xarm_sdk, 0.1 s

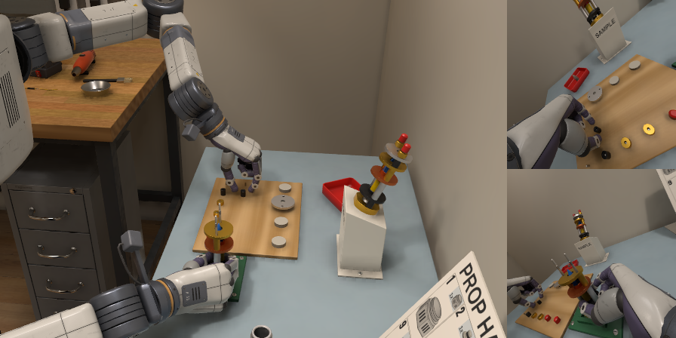R 539 -107 864, 5 93 -36, 99 -1 12, 7, tips 22 31 124, 17 63 125, 6 43 72, -10 40 64, -21 39 58. L 547 164 850, 2 0 -100, -100 0 -2, 10, tips 15 -29 125, 15 -65 125, 7 -43 74, -10 -40 66, -21 -39 60. Base. Camera 677 -840 1475, -9 86 -50, 99 11 1
right.set_servo_cartesian([539.1, -106.6, 864.1, 161.4, -67.9, 106.7])
right.set_gripper_position(65)
right.move_thumb(22.2, 30.8, 123.7)
right.move_index(16.9, 63.0, 125.0)
right.move_middle(5.8, 43.4, 72.1)
right.move_ring(-10.1, 40.0, 64.5)
right.move_little(-21.1, 38.9, 58.2)
left.set_servo_cartesian([547.4, 163.8, 850.5, -178.7, -0.1, -89.9])
left.set_gripper_position(93)
left.move_thumb(15.0, -28.6, 124.6)
left.move_index(15.0, -64.8, 125.2)
left.move_middle(6.6, -43.4, 74.1)
left.move_ring(-9.9, -40.4, 66.1)
left.move_little(-21.5, -39.1, 59.8)
base.move(0.0, 0.0, 0.0)

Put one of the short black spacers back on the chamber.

right.set_servo_cartesian([538.5, -106.4, 850.9, 164.6, -67.3, 104.0])
right.set_gripper_position(74)
right.move_thumb(14.8, 29.6, 123.9)
right.move_index(15.0, 63.4, 125.1)
right.move_middle(6.2, 43.4, 71.9)
right.move_ring(-10.3, 40.2, 64.3)
right.move_little(-21.0, 39.3, 57.6)
left.set_servo_cartesian([549.2, 162.9, 843.5, -178.8, -0.1, -89.9])
left.move_index(14.7, -65.2, 125.3)
left.move_middle(6.5, -43.3, 74.1)
left.move_ring(-10.0, -40.6, 66.0)
left.move_little(-21.3, -39.1, 59.9)
base.move(-0.1, 0.0, 0.0)
